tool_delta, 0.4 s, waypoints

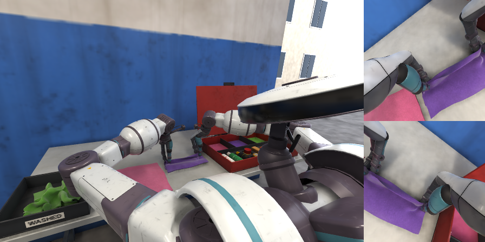R 115 510 1017, 7 96 -25, -46 26 85, 0, tips 15 43 154, 27 62 154, 6 64 155. L -70 508 933, 14 97 -22, 33 -26 -91, 2, tips 22 -40 155, 31 -64 155, 6 -62 154. Base. Camera 1361, 1 28 96, 100 -2 0

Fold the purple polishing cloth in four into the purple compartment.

R501491493498500500500t509531489i501482492m501490495 L500509494502500500498t501480494i498512495m500504498 B500500500
